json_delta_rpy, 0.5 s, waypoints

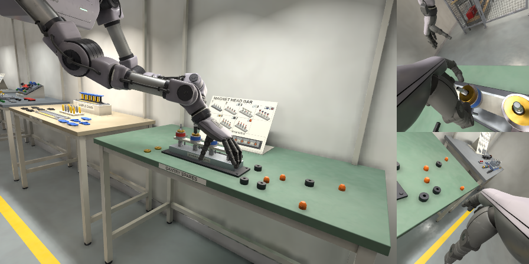R 623 8 984, 0 0 -100, 100 0 0, 96, tips 15 -12 123, 26 105 124, 5 106 125, -16 106 122, -40 102 103. L 449 312 986, 0 0 -100, -42 91 0, 28, tips 15 -16 109, 23 -75 110, 5 -44 63, -12 -42 56, -28 -39 52. Base. Camera 756 -685 1235, -28 93 -23, 95 30 5

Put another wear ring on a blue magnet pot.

{"right": {"position": {"x": 0.0, "y": 0.3, "z": 0.1}}, "left": {"position": {"x": -83.3, "y": -35.1, "z": 47.2}, "rotation": {"roll": 0.1, "pitch": 0.2, "yaw": 0.1}, "grip": 0.29, "thumb": {"thumb_x": 0.1, "thumb_y": -0.6, "thumb_z": -0.7}, "index": {"index_x": 0.0, "index_y": -2.0, "index_z": 0.0}, "middle": {"middle_x": 0.0, "middle_y": 1.2, "middle_z": 10.5}, "ring": {"ring_x": 0.2, "ring_y": 1.9, "ring_z": 9.1}, "little": {"little_x": 0.2, "little_y": 1.6, "little_z": 6.5}}, "base": {"forward": 0.3, "left": 0.0, "turn_left": 0.0}}
